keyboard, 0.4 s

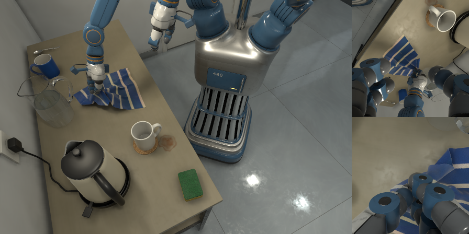R -344 660 585, -20 91 -36, -55 20 81, 0, tips 0 -2 115, 16 7 119, -19 8 119. L -70 438 584, -29 95 -11, -30 -20 -93, 46, tips 0 35 116, 16 -34 117, -15 -33 118. Camera 1584, -3 83 56, 100 4 0

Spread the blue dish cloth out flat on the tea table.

R> d1 f3 k12 e2 l2 L> x1
